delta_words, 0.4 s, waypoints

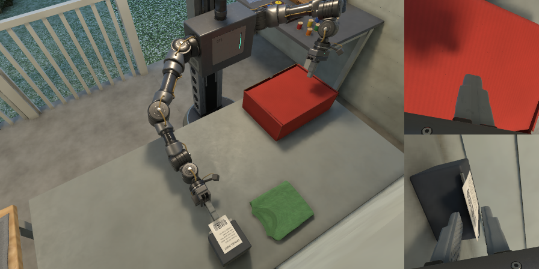R 7 920 258, 49 6 -87, 2 -100 -5, 25. L 488 794 897, -19 90 -39, -79 -38 -49, 0. Base. Camera 1777, -4 82 58, 100 5 0

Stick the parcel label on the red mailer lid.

R right 6 down 1 near 12 tipaway 0 L right 0 B500500500
